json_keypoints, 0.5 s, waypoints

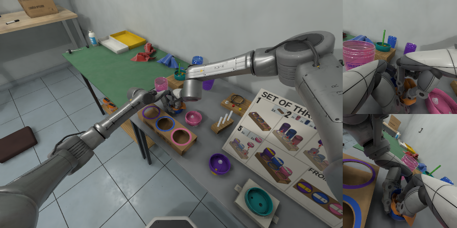R 697 -25 29, 4 4 -100, 94 34 5, 0, tips 17 39 135, 23 51 135, 7 48 133, -11 46 60. L 708 -28 26, -23 -72 -65, -95 31 0, 77, tips 11 -6 134, 26 -99 135, 7 -99 135, -11 -46 60. Base. Camera 134 1 608, 66 0 -75, 0 -100 0
{"right": {"points": [691.7, -30.0, 148.3, 687.4, -28.7, 28.0, 706.1, -21.9, 29.0], "thumb": [16.6, 39.3, 134.7], "index": [23.2, 50.8, 134.5], "middle": [6.7, 47.8, 133.4], "ring": [-11.3, 46.3, 59.9]}, "left": {"points": [736.0, 57.9, 104.9, 662.0, -13.4, 26.2, 754.4, -43.5, 26.6], "thumb": [11.2, -5.6, 133.7], "index": [25.6, -98.9, 134.9], "middle": [6.9, -99.0, 135.1], "ring": [-11.2, -46.2, 60.2]}, "base": [0.0, 0.0, 0.000]}

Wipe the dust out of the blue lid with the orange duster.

{"right": {"points": [708.5, -47.2, 141.4, 704.0, -46.3, 21.0, 722.8, -39.4, 22.1], "thumb": [20.6, 69.8, 121.7], "index": [20.8, 36.9, 127.6], "middle": [5.3, 37.5, 128.0], "ring": [-11.3, 46.1, 60.3]}, "left": {"points": [737.2, 57.5, 105.0, 670.1, -16.0, 26.4, 748.1, -41.5, 26.4], "thumb": [13.2, -31.4, 131.9], "index": [24.7, -84.7, 135.3], "middle": [6.9, -84.9, 134.1], "ring": [-11.1, -45.7, 60.3]}, "base": [0.0, -0.1, 0.000]}
